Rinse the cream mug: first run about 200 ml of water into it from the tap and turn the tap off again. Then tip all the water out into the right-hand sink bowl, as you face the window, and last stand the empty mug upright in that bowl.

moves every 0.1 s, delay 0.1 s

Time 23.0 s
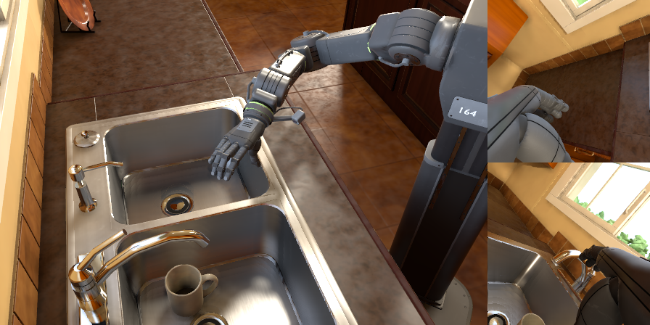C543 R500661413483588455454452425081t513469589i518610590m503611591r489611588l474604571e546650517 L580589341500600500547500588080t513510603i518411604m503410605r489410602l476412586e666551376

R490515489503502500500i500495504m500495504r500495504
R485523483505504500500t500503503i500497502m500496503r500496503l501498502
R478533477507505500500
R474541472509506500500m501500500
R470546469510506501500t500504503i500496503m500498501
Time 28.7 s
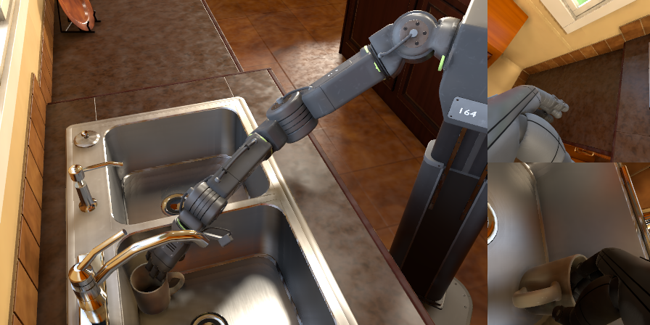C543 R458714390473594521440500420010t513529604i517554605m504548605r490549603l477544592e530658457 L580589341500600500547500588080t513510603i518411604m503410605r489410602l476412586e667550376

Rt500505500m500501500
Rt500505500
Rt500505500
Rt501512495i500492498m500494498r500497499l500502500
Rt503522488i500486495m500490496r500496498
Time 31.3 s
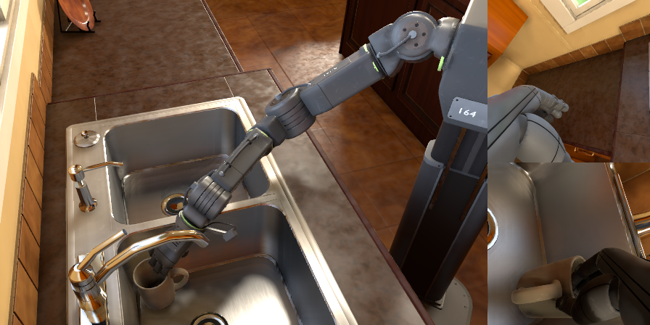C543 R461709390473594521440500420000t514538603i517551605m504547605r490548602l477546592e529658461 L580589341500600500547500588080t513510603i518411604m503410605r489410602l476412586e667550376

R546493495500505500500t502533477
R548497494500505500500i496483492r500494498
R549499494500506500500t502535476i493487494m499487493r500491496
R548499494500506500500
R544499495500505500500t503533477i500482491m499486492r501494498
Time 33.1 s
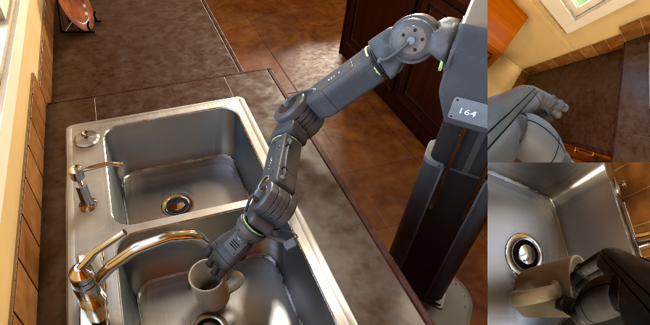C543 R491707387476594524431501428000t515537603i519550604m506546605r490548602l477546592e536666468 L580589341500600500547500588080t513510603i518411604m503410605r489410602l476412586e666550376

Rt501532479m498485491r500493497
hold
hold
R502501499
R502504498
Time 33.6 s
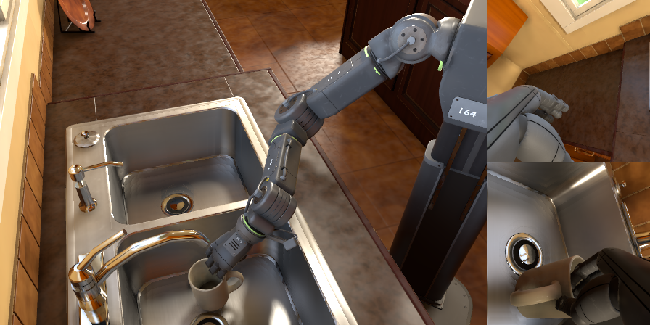C543 R491708387476594524431501428000t514537603i518550605m503546605r489547602l477546592e536666467 L580589341500600500547500588080t513510603i518411604m503410605r489410602l476412586e666550376

R503509496
R503513495
R504514495
R503513496
R503509498
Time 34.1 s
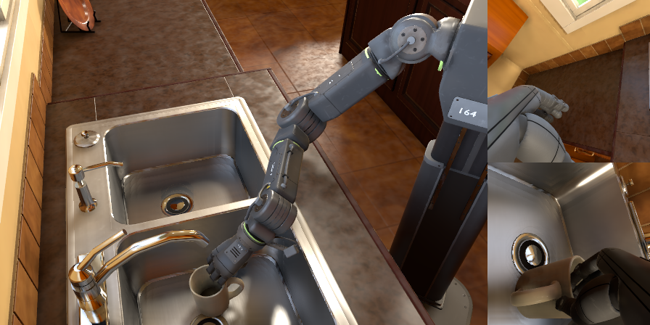C543 R491712386476594524431501428000t514537603i518550605m503546605r489547602l477546592e537667466 L580589341500600500547500588080t513510603i518411604m503410605r489410602l476412586e666550376

R502506499499500501500
hold
hold
hold
hold
R501498500
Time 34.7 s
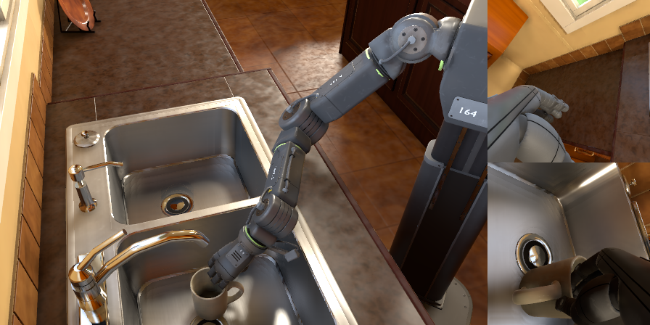C543 R492714385475594523431499428000t514537603i518550605m503545605r489546601l477546592e538668465 L580589341500600500547500588080t513510603i518411604m503410605r489410602l476412586e666550376

hold
hold
hold
Rt500532479
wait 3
Rt499524487i499487494m501490494r501497499
Rt499507497i500496499m500497499r500499500
Rt500499500i500501500m500501500r500501500l500501500
Rt500499500i500501500r500502500l500502500
Rt500499500i500502500m500502500r500502500l500503500
Rt500499500i500502500m500502500r500503500l500503500
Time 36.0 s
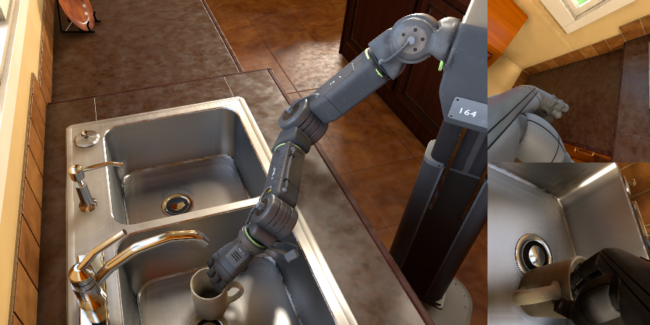C543 R492714385475594523431500428002t514534604i518551605m503546605r490547602l477546592e538668465 L580589341500600500547500588080t513510603i518411604m503410605r489410602l476412586e666550376

Rt499492500i500507500m500507500r500507500l499508500
Rt498483500i500514500m500513500r500512500l500512500
Rt498480500i500517500m500516500r500516500l500516500
Rt499486500i500510500m500512500r500511500l500511500
Ri500503500r500507500l501508499
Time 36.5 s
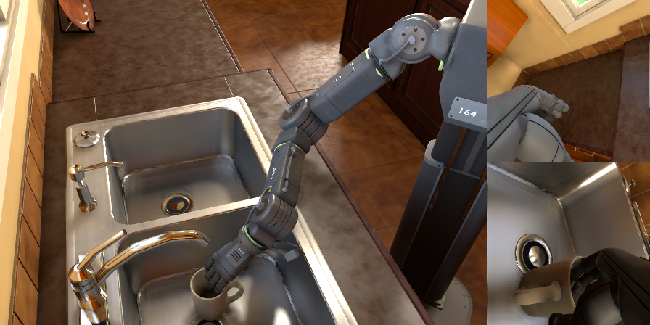C543 R492714385475594523431500428035t513517604i518568605m503562605r490562602l476563592e538668465 L580589341500600500547500588080t513510603i518411604m503410605r489410602l476412586e666550376

Ri500498500
Ri500497500
R501496501
R501490501
R501480501
R501472501
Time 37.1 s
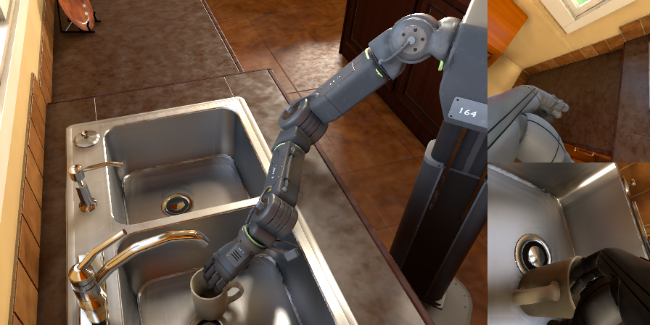C543 R492713385475594523431500428041t513513604i518566605m503566605r490566602l477568591e538668465 L580589341500600500547500588080t513510603i518411604m503410605r489410602l476412586e666550376

R501472501
R502476501
R502485500
hold
R501496500
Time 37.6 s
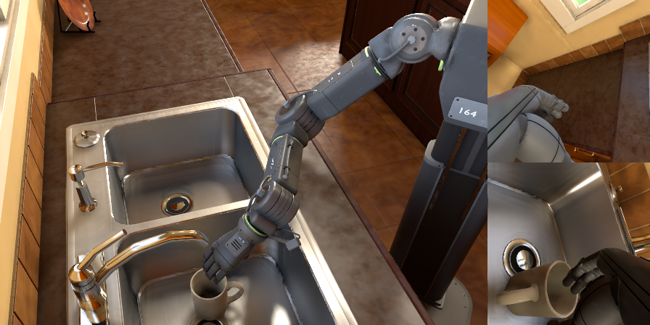C543 R492705385475594523431499428041t513513604i518566605m503566605r490566602l477568591e536666466 L580589341500600500547500588080t513510603i518411604m503410605r489410602l476412586e666550376

hold
hold
R501498501t500499500m500501500
R499495503499499500500t500497500i500503500m500503500r500503500l500503500
R497491505497499501500m500503500
R492484509494498503500
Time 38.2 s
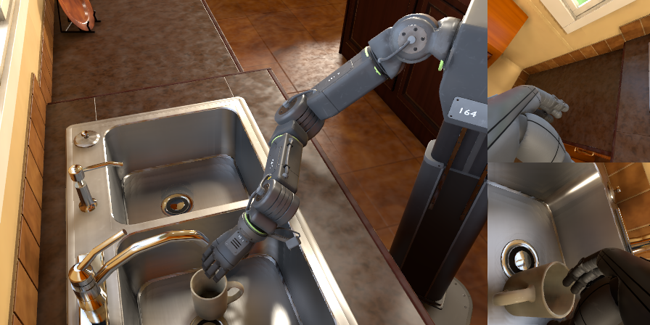C543 R492704385475594523431499428042t512512604i518567605m503567605r490567602l477569591e535665466 L580589341500600500547500588080t513510603i518411604m503410605r489410602l476412586e666550376

R488476514490497505500
R482466517486496508500
R478457519483495509500
R475450517481494510500
R474446513480493511500
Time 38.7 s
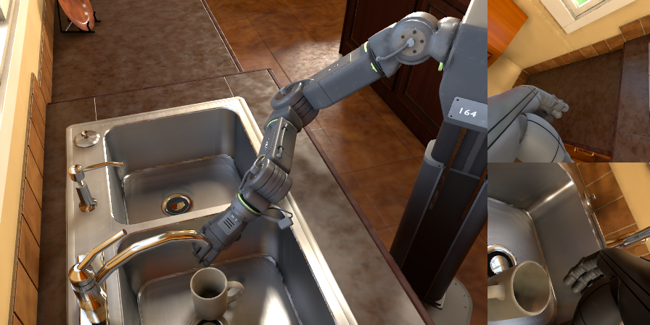C543 R486694389468594509434485426046t512510604i518569605m503569605r490569602l477571591e533662476 L580589341500600500547500588080t513510603i518411604m503410605r489410602l476412586e666550376

R474443507480493511500
R474441501480493511500
R474440495480493511500e492482512
R474440490481493511500
R474441485481493512500
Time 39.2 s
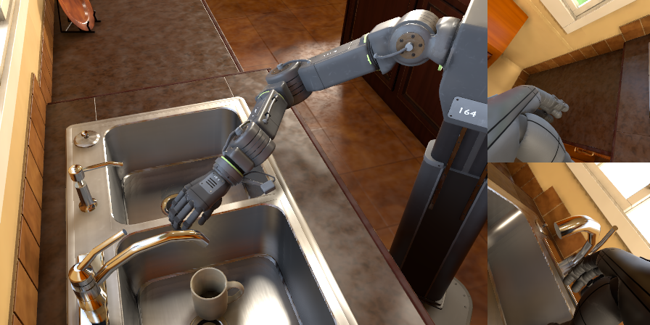C543 R475673391457588482445458428046t512510604i518569605m503569605r490569602l477571591e530654487 L580589341500600500547500588080t513510603i518411604m503410605r489410602l476412586e666551376

R474442481481493512500
R474446475481493512500
R474450471481493511500
R476458469483494510500
R478466470485495509500
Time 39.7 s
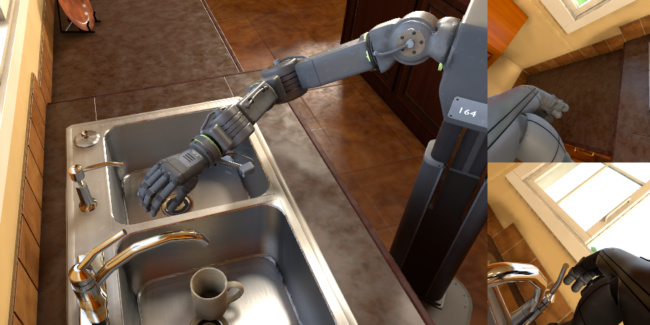C543 R464651382448574457459434437046t512510604i518569605m503569605r490569602l477571591e526650483 L580589341500600500547500588080t513510603i518411604m503410605r489410602l476412586e666551376

R483476475488496507500
R489483481492497505500
R495490489495498503500
hold
hold
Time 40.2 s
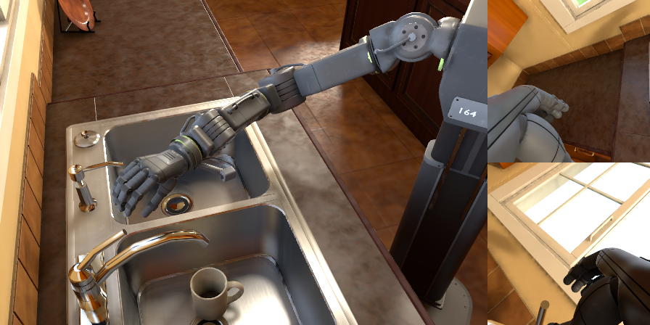C543 R457642372445562444468422446046t512510604i518569605m503569605r490569602l477571591e525650473 L580589341500600500547500588080t513510603i518411604m503410605r489410602l476412586e666550376

hold
R501499500
hold
hold
R500501498499499499500t500504500i500497500m500497500r500497500l500496500
R498504496499497498500t500506500i500495500m500495500r500495500l500494500
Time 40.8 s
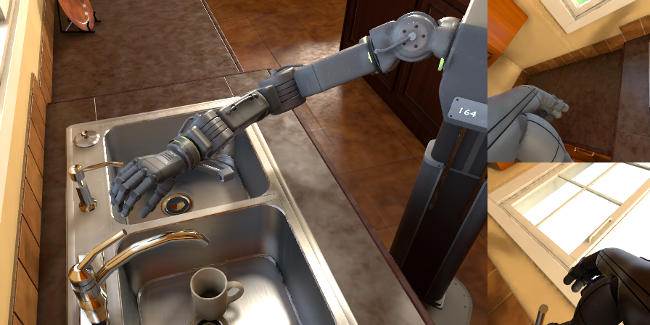C543 R457641371445561443468422447046t512510604i518569605m503569605r490569602l477571591e525650472 L580589341500600500547500588080t513510603i518411604m503410605r489410602l476412586e667550376

R493509492498494496500i500495500l500494500
R489513488497491495500t500504500i500495500m500495500r500495500l500494500
R487516487496490494500t500503500i500496500m500495500r500496500l500494500
R486516488495490494500t500503500i500496500m500495500r500496500l500494500
R486513492496492494500t500503500i500496500m500495500r500496500l500495500
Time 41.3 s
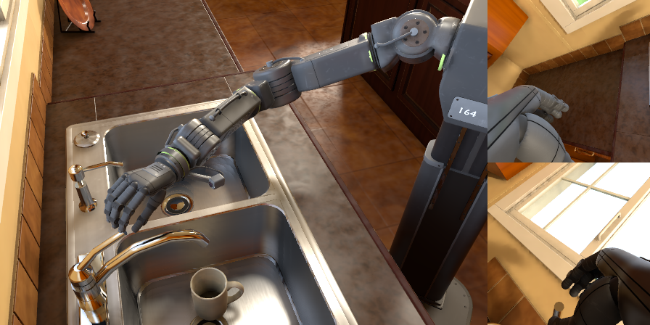C543 R454646366455562436469422446032t513517604i518562605m503561605r490562602l477561591e521644470 L580589341500600500547500588080t513510603i518411604m503410605r489410602l476412586e666550376

R487509497497494495500t500503500i500496500m500495500r500496500l500495500
R490505501t500503500i500496500m500495500r500496500l500495500
Rt500503500i500496500m500495500r500496500l500495500
Rt500503500i500496500m500495500r500496500l500495500
Rt500503500i500496500m500495500r500496500l500495500
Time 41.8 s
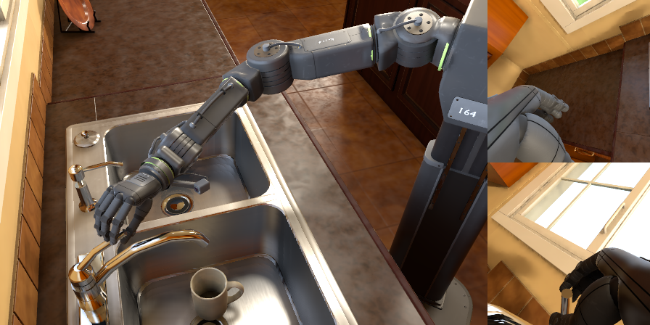C543 R450650364463562431469422447022t513520604i518556605m503554605r490556602l477554591e517630466 L580589341500600500547500588080t513510603i518411604m503410605r489410602l476412586e667550376

R502499501500500500500t500503500i500496500m500495500r500496500l500495500
Rt500504500i500496500m500499500r500496500l500495500
Rt500504500i500496500r500496500l500495500
Rt500504500i500496500m500501499r500496500
Rt500504500i500495500r500496500
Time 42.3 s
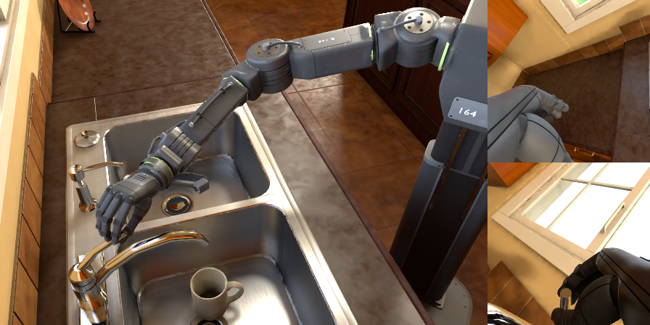C543 R449650364463562431468422446011t513526604i518549605m503551606r490550602l476545592e517629466 L580589341500600500547500588080t513510603i518411604m503410605r489410602l476412586e667550376

Rt500504500i500495500r500496500
Rt500504500i499500500r500496500
R504498501t500501500i499498499l500501500
Rt500506498i499496498m500499500
Rt501510496i500493497m500497499
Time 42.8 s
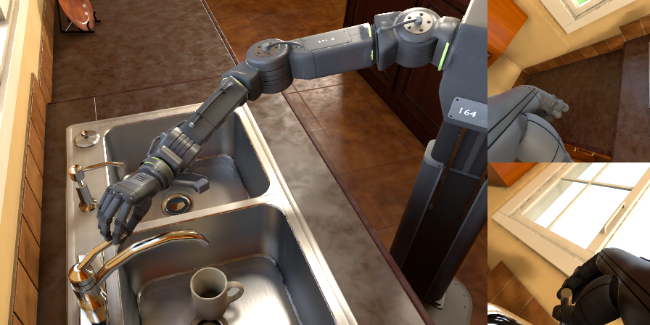C543 R450650364463562431468422447008t513529605i517547606m503551605r490544602l477545591e517629466 L580589341500600500547500588080t513510603i518411604m503410605r489410602l476412586e667550376

Rt501512495i500492497
Rt501512496m500496499r500499500
Ri499493498l500499500 L503499501
Rt501512496
R502497501t501513496i499492498r500499500
R497494499500500498500i499492497m501495498
R492490498501500496500
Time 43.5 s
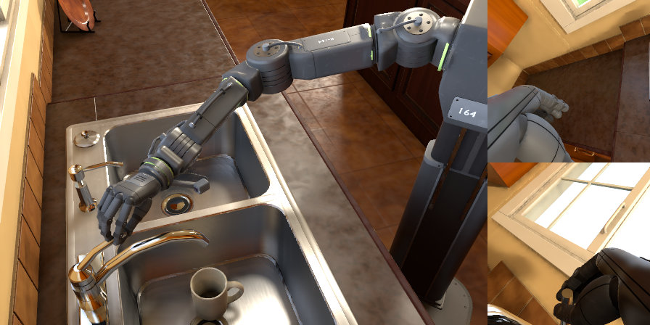C543 R449650364463562431468422447005t513531604i518545606m503550605r490543602l476544592e517630466 L580589340500600500547500588080t513510603i518411604m503410605r489410602l476412586e667550376

R488487497501500494500
R487486497502500494500
R490489499
Rt499513495r500499500l500499500
hold
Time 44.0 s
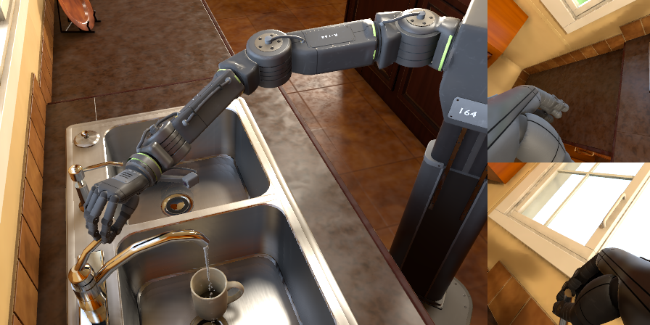C543 R445646362468566432463425445002t515532604i517544605m504549605r490542602l476544592e516621460 L580589340500600500547500588080t513510603i518411604m503410605r489410602l476412586e667550376

hold
hold
Rt497512495
hold
hold
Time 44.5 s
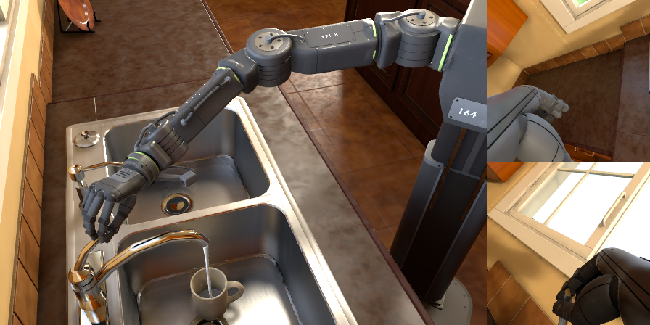C543 R445646362468566432463425445002t515532604i517544605m504549605r490541602l476543592e516620460 L580589340500600500547500588080t513510603i518411604m503410605r489410602l476412586e667550376

hold
hold
Rt496512495m500496498
hold
hold
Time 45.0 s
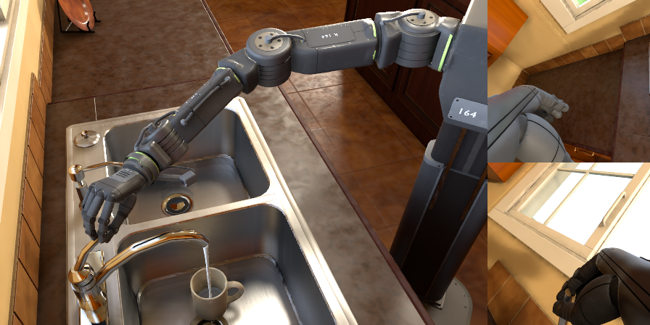C543 R445646362468566432463425445002t515532604i517544605m504549605r490541602l476543592e516620460 L580589340500600500547500588080t513510603i518411604m503410605r489410602l476412586e667550376

hold
Rt495512496i500493498
hold
hold
hold
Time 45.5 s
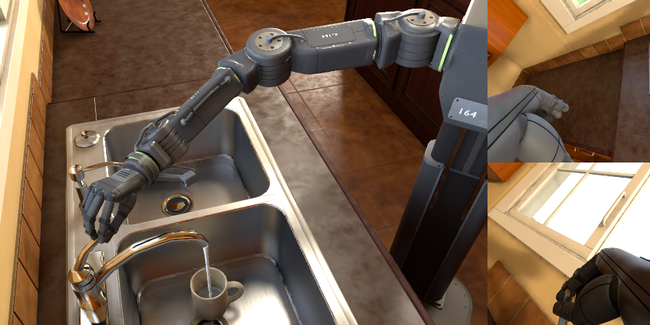C543 R445646362468566432463425445002t514532604i517545605m504549605r490541602l476543592e516620460 L580589340500600500547500588080t513510603i518411604m503410605r489410602l476412586e667550376

Rt494512494
hold
hold
hold
hold
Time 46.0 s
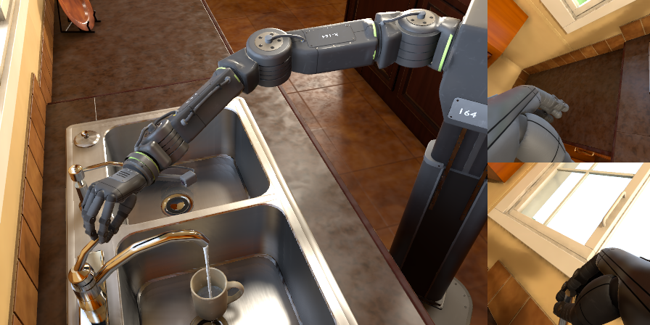C543 R445646362468566432463425445002t514532604i517544605m503549605r490541602l476543592e516620460 L580589340500600500547500588080t513510603i518411604m503410605r489410602l476412586e667550376

hold
hold
hold
hold
hold
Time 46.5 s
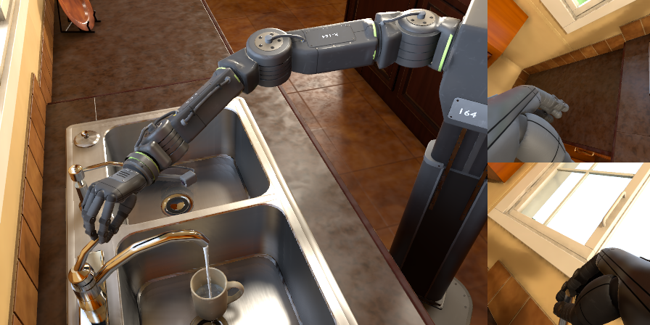C543 R445646362468566432463425445002t514532604i517544605m503549605r490541602l476543592e516620460 L580589340500600500547500588080t513510603i518411604m503410605r489410602l476412586e667550376

hold
hold
hold
hold
hold
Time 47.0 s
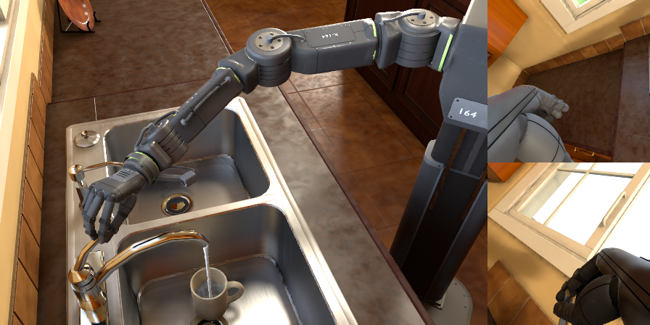C543 R445646362468566432463425445002t514532604i517544605m503549605r490541602l476543592e516620460 L580589340500600500547500588080t513510603i518411604m503410605r489410602l476412586e667550376

hold
R503499504
R507502505499500502500
R513506506499500504500
R517509507498500506500
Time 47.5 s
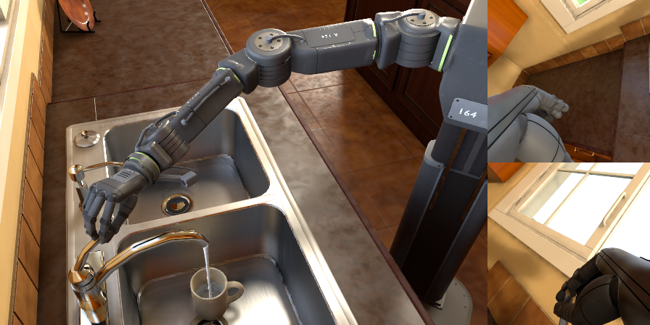C543 R445646362467566432463425445002t513532604i517544605m503549605r490541602l476543592e516620460 L580589340500600500547500588080t513510603i518411604m503410605r489410602l476412586e667550376

R518511508498500507500
R515509508498500506500t495511496m500494498
R511507507499500505500
hold
hold
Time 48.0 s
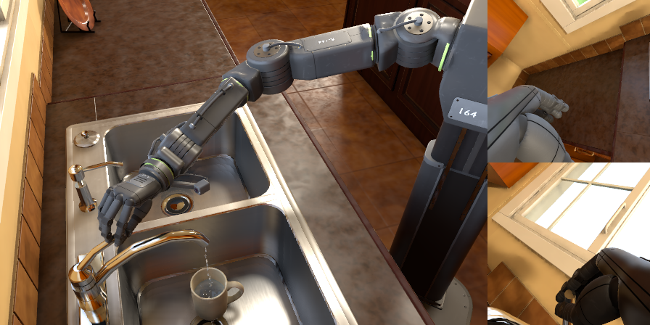C543 R450650364463562431469421447002t512532604i517543605m503550605r489542602l476543592e517629466 L580589340500600500547500588080t513510603i518411604m503410605r489410602l476412586e667550376

hold
R503500504
hold
hold
R497495502501500497500
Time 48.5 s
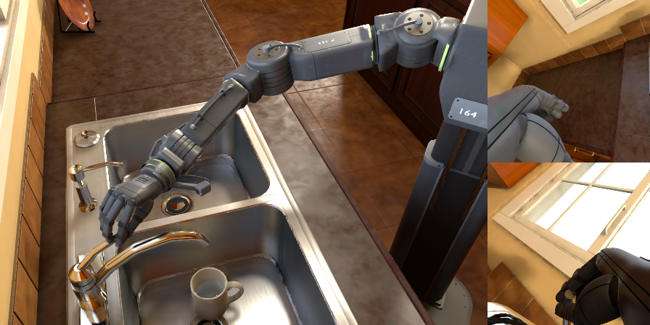C543 R450650364462561431470421447002t512533604i517544605m503551605r489543602l476543592e517631466 L580589340500600500547500588080t513510603i518411604m503410605r489410602l476412586e667550376

R491489500501500495500
R486485499502500493500
R484484499502500493500
R489489501501501496500
R497495503500501499500t497511495i500495498
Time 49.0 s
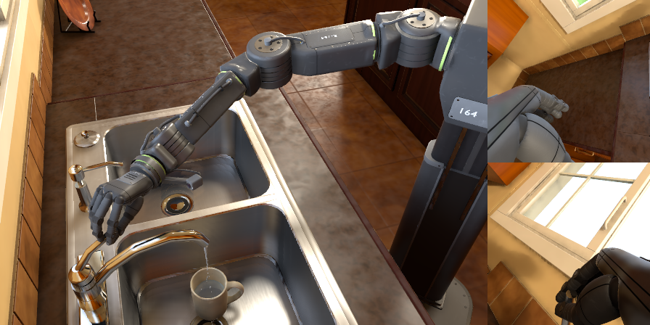C543 R447647362467565432465424445001t512532604i517543605m503549605r489542602l476543592e516623462 L580589340500600500547500588080t513510603i518411604m503410605r489410602l476412586e667550376

R506502506499501502500
R512506507499500505500
R515508508499500506500
R514508508499500506500
R511507507
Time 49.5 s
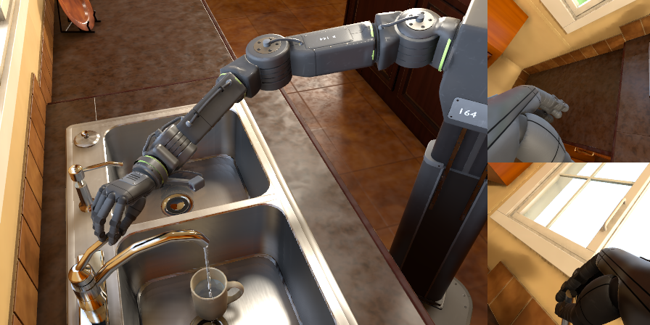C543 R448648363465564431467423446001t512533604i518543605m503550605r489542602l476543592e516625463 L580589340500600500547500588080t513510603i518411604m503410605r489410602l476412586e667550376

R508505506499500503500
hold
hold
hold
hold
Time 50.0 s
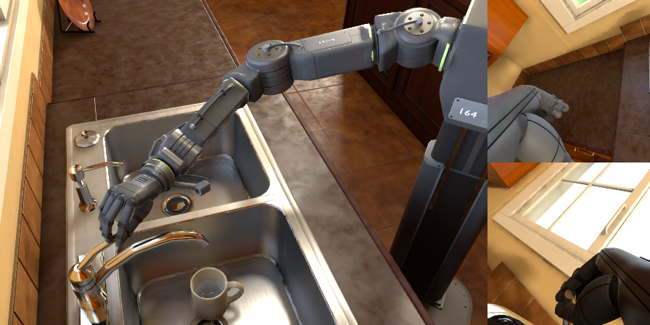C543 R450650364463562431469421447002t512533604i518543605m503551605r489543602l476543592e517630466 L580589340500600500547500588080t513510603i518411604m503410605r489410602l476412586e667550376

hold
hold
hold
R503499504
Rt497510496i499496498m501492496r501497499
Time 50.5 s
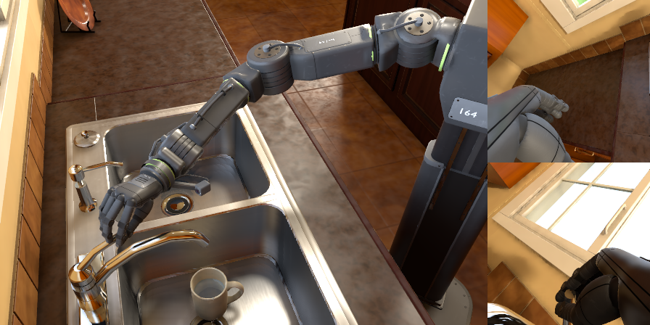C543 R450650364463562431469421447002t512533604i518543605m503551605r489543602l476543592e517630466 L580589340500600500547500588080t513510603i518411604m503410605r489410602l476412586e667550376

R502499502
hold
hold
hold
Rt498508497i500497499m500495498r500498499
